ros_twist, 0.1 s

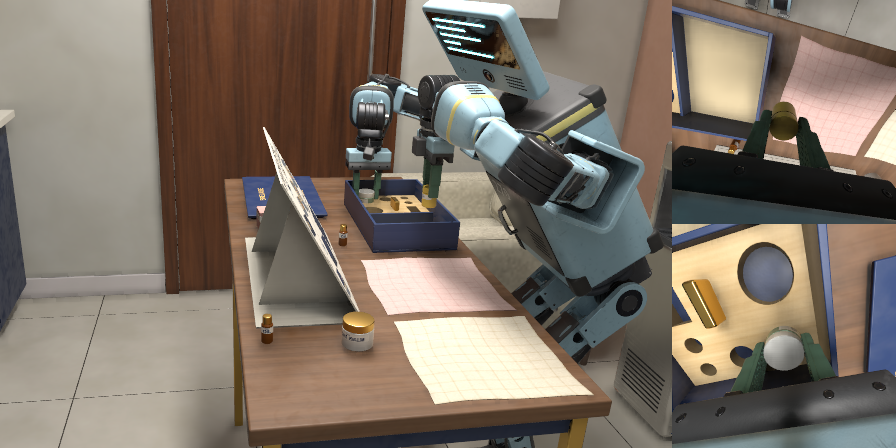R 455 -137 44, 0 0 -100, 100 -1 0, 42. L 395 190 162, 0 0 -100, 0 100 0, 31. Base. Camera 859 1498 589, -18 -92 -35, -98 18 4

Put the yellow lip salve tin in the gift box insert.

right_twist: {linear: {x: 0.000, y: -0.005, z: 0.008}, angular: {x: 0.00, y: 0.00, z: 0.00}}
right_gripper: {position: 0.056}
left_twist: {linear: {x: 0.000, y: 0.000, z: 0.000}, angular: {x: 0.00, y: 0.00, z: 0.00}}
left_gripper: {position: 0.025}
cmd_vel: {linear: {x: 0.000, y: 0.000}, angular: {z: 0.00}}
